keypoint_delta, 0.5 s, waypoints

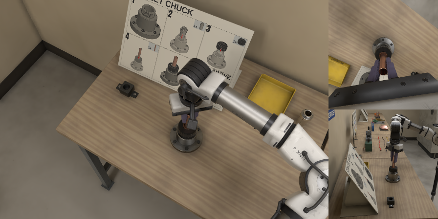R 68 888 433, 0 100 0, -98 0 -20, 19. Base. Camera 1040, 0 89 46, 100 1 0

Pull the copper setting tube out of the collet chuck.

R500444500482501496518501504 B500500500
